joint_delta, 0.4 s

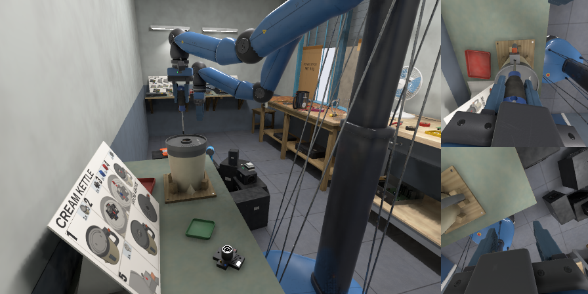R joints 29 13 99 0 -112 -21, 454 -420 244, 0 0 -100, -14 -99 0, 65. L joints -45 55 48 0 -103 -50, 532 -231 358, 0 0 -100, -100 9 0, 33. Torso joints 842. Base. Camera 480 739 507, -10 -93 -35, -99 11 1

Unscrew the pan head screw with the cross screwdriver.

R500502497500500500500 L500503485502510667467 B500500500
